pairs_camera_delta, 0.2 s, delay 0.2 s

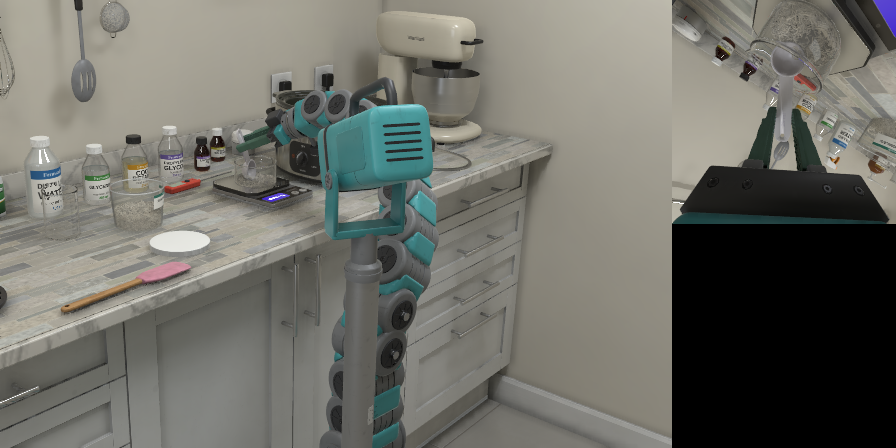R -208 -184 2019, -79 23 57, -29 68 -67, 22. Camera 1528, 2 -94 -33

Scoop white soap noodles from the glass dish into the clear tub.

position x=+0 y=+2 z=+1 rotation rx=-0.5 ry=+0.0 rz=-0.2 grip=-22
